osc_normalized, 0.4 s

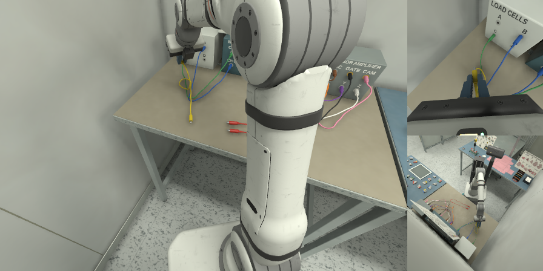R 666 99 128, 54 12 -83, 22 -97 0, 11. Base. Head -10 49. Camera 0 137 475, 64 -11 -76, -17 -98 0

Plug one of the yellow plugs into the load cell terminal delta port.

[0.117, -0.042, -0.100, 0.008, -0.027, -0.383, 1.00, 0.000, 0.000, 0.000, 0.000, 0.000]
